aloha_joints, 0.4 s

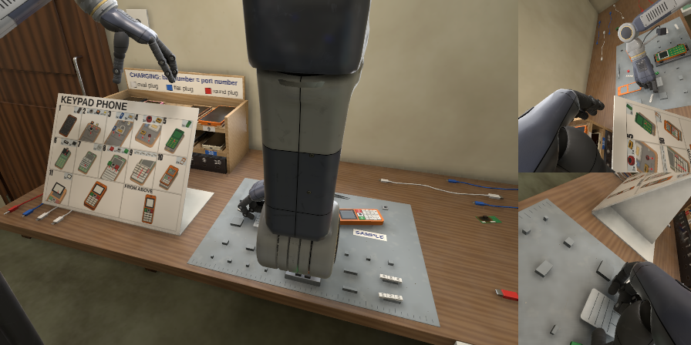R joints 1 14 -3 68 38 -84 -95, 415 -89 825, 0 0 -100, -3 100 0, 31, tips 16 16 107, 16 78 108, 6 44 74, -10 40 66, -21 39 60. L joints 62 61 -63 107 86 -90 -29, 429 196 1153, 0 0 -100, -42 91 0, 96, tips 15 12 123, 21 -106 124, 4 -106 125, -13 -107 122, -28 -104 102. Torso joints 730. Base. Camera -141 -245 1294, 83 25 -49, 29 -96 1
[1.089, 1.059, -1.091, 1.863, 1.495, -1.569, -0.510, 1.00, 0.015, 0.012, 0.123, 0.021, -0.106, 0.124, 0.004, -0.106, 0.125, -0.013, -0.107, 0.122, -0.028, -0.104, 0.102, 0.020, 0.243, -0.057, 1.189, 0.662, -1.460, -1.653, 0.32, 0.016, 0.016, 0.107, 0.016, 0.078, 0.108, 0.006, 0.044, 0.074, -0.010, 0.040, 0.066, -0.021, 0.039, 0.060, 0.730, 0.000, 0.000, 0.000]

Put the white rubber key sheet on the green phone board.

[1.088, 1.059, -1.091, 1.863, 1.495, -1.569, -0.510, 1.00, 0.015, 0.012, 0.123, 0.021, -0.106, 0.124, 0.004, -0.106, 0.125, -0.013, -0.107, 0.122, -0.028, -0.104, 0.102, 0.021, 0.243, -0.057, 1.188, 0.662, -1.460, -1.653, 0.21, 0.017, 0.021, 0.106, 0.017, 0.069, 0.108, 0.006, 0.044, 0.074, -0.010, 0.040, 0.066, -0.021, 0.039, 0.060, 0.730, 0.000, 0.000, 0.000]
